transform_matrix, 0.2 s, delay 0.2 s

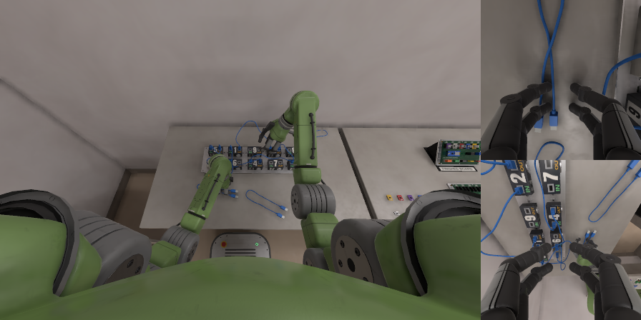R 513 -108 248, -1 39 -92, -100 2 2, 27, tips 18 -21 147, 18 21 147, -18 21 147, -18 -22 147. L 401 82 17, 0 0 -100, 99 -16 0, 27, tips 19 21 147, 18 -22 146, -18 -22 146, -18 21 147. Base. Head 0 60. Camera 100 0 842, 49 0 -87, 0 -100 0
right matrix: -0.028 -1.000 -0.009 0.513 -0.920 0.022 0.391 -0.108 -0.391 0.019 -0.920 0.248; gripper: 0.027; thumb: 0.018 -0.021 0.147; index: 0.018 0.021 0.147; middle: -0.018 0.021 0.147; ring: -0.018 -0.022 0.147
left matrix: 0.164 0.986 -0.001 0.401 0.986 -0.164 0.000 0.082 0.000 -0.001 -1.000 0.017; gripper: 0.027; thumb: 0.019 0.021 0.147; index: 0.018 -0.022 0.146; middle: -0.018 -0.022 0.146; ring: -0.018 0.021 0.147
base: 0.000 0.000 0.000
head: -0.001 1.052

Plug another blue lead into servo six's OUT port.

right matrix: -0.028 -1.000 -0.009 0.513 -0.920 0.022 0.392 -0.108 -0.391 0.019 -0.920 0.248; thumb: 0.018 -0.022 0.147; index: 0.018 0.022 0.147; middle: -0.018 0.022 0.147
left matrix: 0.163 0.987 0.002 0.418 0.987 -0.163 0.002 0.079 0.002 0.002 -1.000 0.014; middle: -0.018 -0.021 0.147
head: -0.003 1.053
